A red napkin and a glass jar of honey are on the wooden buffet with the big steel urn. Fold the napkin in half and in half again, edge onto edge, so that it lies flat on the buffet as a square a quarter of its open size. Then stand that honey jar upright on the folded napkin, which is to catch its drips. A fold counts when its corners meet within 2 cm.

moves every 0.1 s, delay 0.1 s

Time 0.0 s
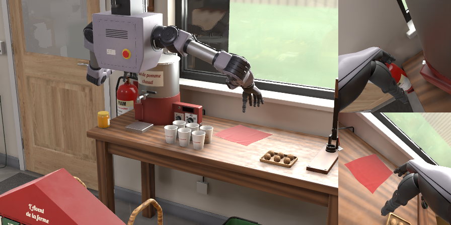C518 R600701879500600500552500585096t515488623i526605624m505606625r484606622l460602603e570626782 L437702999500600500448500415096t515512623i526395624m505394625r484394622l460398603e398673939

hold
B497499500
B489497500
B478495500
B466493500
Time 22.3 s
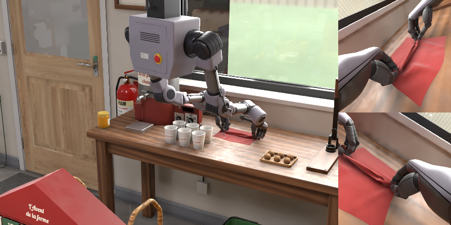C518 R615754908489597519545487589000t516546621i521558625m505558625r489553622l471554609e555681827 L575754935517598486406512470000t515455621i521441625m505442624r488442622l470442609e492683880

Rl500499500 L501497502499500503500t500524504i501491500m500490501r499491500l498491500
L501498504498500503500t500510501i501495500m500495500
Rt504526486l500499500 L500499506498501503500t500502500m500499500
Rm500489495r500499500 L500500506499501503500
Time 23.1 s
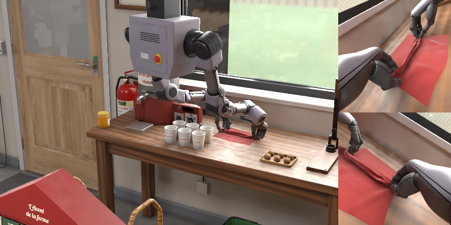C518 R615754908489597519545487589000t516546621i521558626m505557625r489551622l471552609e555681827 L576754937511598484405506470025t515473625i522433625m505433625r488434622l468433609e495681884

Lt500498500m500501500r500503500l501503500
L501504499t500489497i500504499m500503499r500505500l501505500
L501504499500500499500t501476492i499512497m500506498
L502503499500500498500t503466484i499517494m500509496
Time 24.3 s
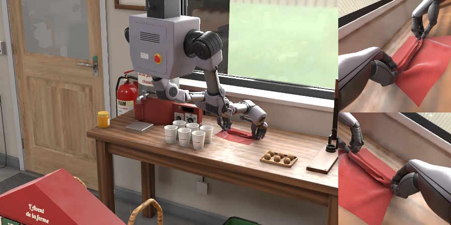C518 R615754908489597519545487589000t516546621i521558626m505557626r489551622l471551609e555681827 L578755938517598486405512470000t516451619i522440625m505442624r489446621l470443609e496681885

Lr500500501l500502500
Lt504479488i498519492m500509496
hold
L499502498l500501500
R499501499 L499500499
R503490503500500502500 L503489504498499500500
R508478507500499502500 L508477510498497499500
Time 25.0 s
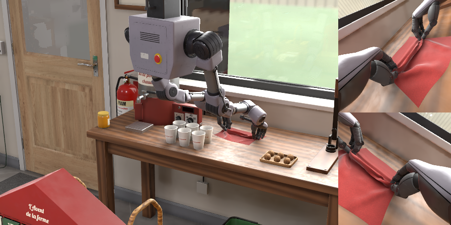C518 R615753908488597519545488589000t516546621i521558626m505557626r489550622l471551609e555681827 L578753938517597485405512470000t516451619i522440625m505442624r489446622l470445609e496681885

R514468513501498502500 L514467515498497499500t503481490i499517493
R516466514501498503500t503520490i498482493m500490496 L517466516497497499500t502488495i499513496m500506498
R517469515501498504500t502513495i499486495m500492497 L518469518496497500500t501496499i499509497m500504499
R518472516501498504500t501509497i499488496m500493497 L520471521496496500500m500505499r500501500
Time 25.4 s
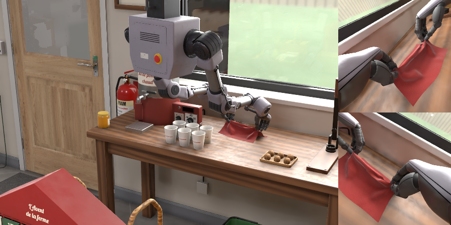C518 R621739914483596520543489590000t515545622i521557626m505557626r489550622l471551609e561678830 L586739946519596481407511464000t516452620i522440625m505442625r489446622l470445609e500678889

R520474518501497504500r500499500 L521473523497497499500i499510497l500501500
R520475519501497503500l500499500 L521475523497497499500
R519477517501498503500 L520478521497497499500t501494498
R515482514 L517482517498497500500
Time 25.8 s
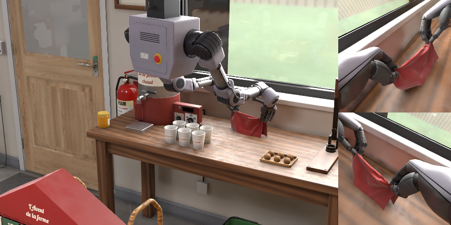C518 R628730921478595521540489591000t515545622i521557626m505557626r489549622l471551609e571670837 L594730954521595478409511460000t516453621i522441625m505443625r489447622l470446609e507671898

R509490507 L510490510r500501500
R502497503500500501500 Lm500505498
hold
Ll500501500
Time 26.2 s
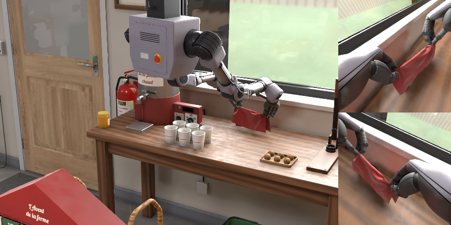C518 R630727923477595521540490591000t515545622i521557626m505557626r489549622l471550609e574667839 L596727956521595478410510459000t516453621i522441625m505443626r489448622l470446609e510667901

R501500500
hold
hold
L501500500
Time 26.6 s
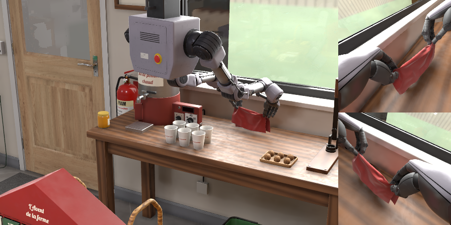C518 R631727923477595521540490591000t515545622i521557626m505557626r489549622l471550609e574667839 L596727956521595478410510459000t516453621i522441625m505443626r489448622l471447609e510668901

hold
hold
hold
hold
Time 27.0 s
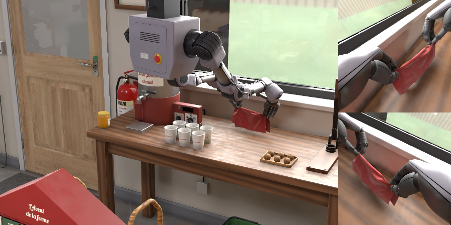C518 R631727923477595521540490591000t515545622i521557626m505557626r489549622l471550609e574667839 L596727956521595478410510459000t516453621i522441625m505443626r489448622l471447609e510667901

hold
hold
hold
hold
